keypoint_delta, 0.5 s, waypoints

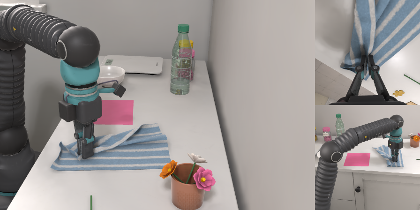R -144 440 677, 0 100 0, 71 0 -70, 2. Camera 460, 1 43 90, 100 -3 0

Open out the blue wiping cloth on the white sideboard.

R496479503504501497497501503
